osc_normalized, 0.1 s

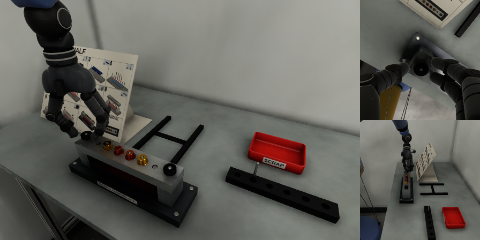R 580 8 128, 0 0 -100, 50 -87 0, 38, tips 0 -31 177, 15 29 178, -15 30 178. Base. Camera 319 -420 435, 74 40 -54, 47 -88 -1

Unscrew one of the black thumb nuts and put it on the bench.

[0.005, -0.002, 0.000, -0.006, -0.011, -0.282, 0.50, 0.000, 0.000, 0.000, 0.000, 0.000, 0.000, 0.000, 0.000, 0.000, 0.000, 0.000, 0.000]
